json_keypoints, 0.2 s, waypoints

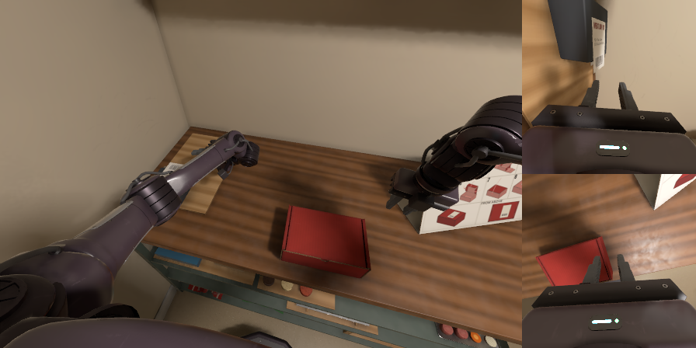R 519 -234 1082, 18 1 -98, -15 -99 -4, 30. L 618 401 1006, -1 96 -30, 2 30 95, 36. Base. Head 16 47. Camera 134 21 1531, 65 19 -73, 27 -96 0
{"right": {"points": [497.9, -236.1, 1199.7, 523.0, -209.6, 1082.7, 515.5, -259.3, 1080.6]}, "left": {"points": [618.7, 286.4, 1041.1, 617.9, 409.3, 1032.2, 617.1, 392.8, 979.0]}, "base": [0.0, 0.0, 0.000], "head": [0.278, 0.820]}

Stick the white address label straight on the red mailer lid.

{"right": {"points": [497.8, -236.0, 1199.8, 522.9, -209.5, 1082.8, 515.4, -259.1, 1080.7]}, "left": {"points": [617.0, 285.8, 1036.2, 612.1, 408.7, 1028.3, 612.8, 392.7, 975.0]}, "base": [-0.1, -0.2, 0.000], "head": [0.276, 0.821]}
